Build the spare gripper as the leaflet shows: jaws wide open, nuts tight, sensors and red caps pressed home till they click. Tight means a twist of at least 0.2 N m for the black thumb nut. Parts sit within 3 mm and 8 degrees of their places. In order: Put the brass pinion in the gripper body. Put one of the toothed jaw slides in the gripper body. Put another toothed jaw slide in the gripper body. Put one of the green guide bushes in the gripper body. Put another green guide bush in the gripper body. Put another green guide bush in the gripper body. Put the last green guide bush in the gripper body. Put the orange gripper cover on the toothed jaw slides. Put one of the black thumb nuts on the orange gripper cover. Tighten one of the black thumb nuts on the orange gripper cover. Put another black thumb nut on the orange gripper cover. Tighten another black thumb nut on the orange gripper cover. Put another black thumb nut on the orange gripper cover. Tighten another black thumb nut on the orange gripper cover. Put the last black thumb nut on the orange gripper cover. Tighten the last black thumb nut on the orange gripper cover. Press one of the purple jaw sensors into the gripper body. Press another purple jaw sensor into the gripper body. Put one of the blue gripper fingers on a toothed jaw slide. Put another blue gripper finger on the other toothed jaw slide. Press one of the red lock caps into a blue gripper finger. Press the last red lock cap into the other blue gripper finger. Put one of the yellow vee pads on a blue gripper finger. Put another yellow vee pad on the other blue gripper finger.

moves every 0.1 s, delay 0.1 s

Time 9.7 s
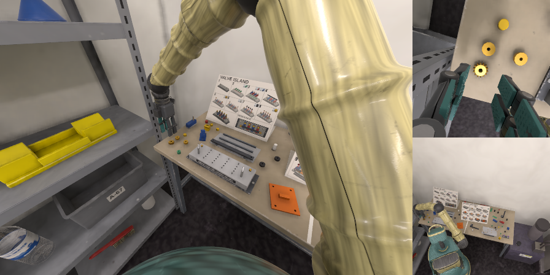C539 R453602394500600500580500439043e520484315

hold
hold
R500509500500498500500
R500519500500495500500
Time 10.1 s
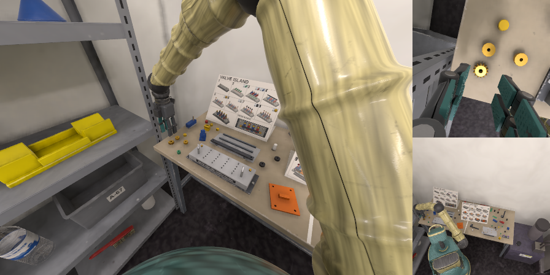C539 R453602394500600500579500439043e520484315

R499527500500495500500
R499530501500496500500
R500527500
R500522500500499500500
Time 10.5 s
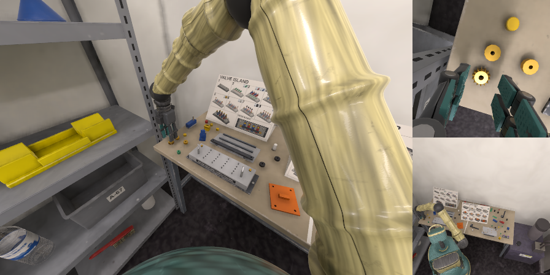C539 R453613394500600500583500445043e519489320

R500515499
R500510499e502505506
R500504500e504503504
R500501500e502501501
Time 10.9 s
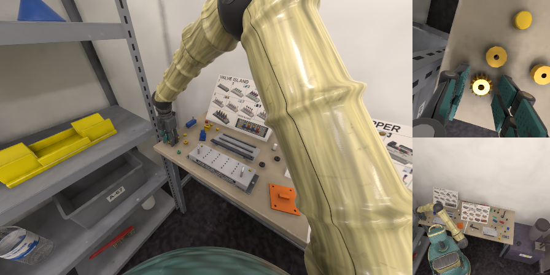C539 R453620394500600500584500446043e519492323

Re500499500
R500500499500500500460
R500500500500500500460
R500500500500500500460
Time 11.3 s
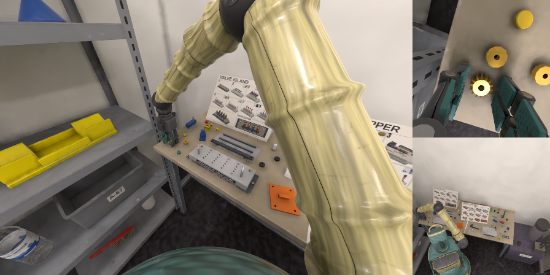C539 R453621394500600500584500445042e519492323

R500500500500500500472
hold
hold
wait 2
R500488500
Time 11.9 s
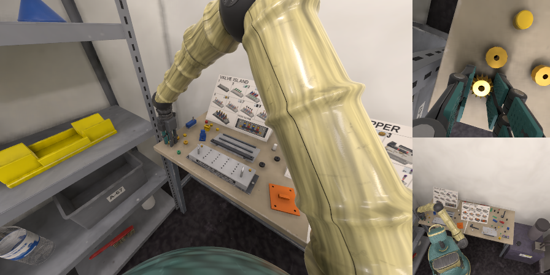C539 R453621394500600500584500445028e519492323

R500475500
R502462499
R507455497
R520458492500499500500
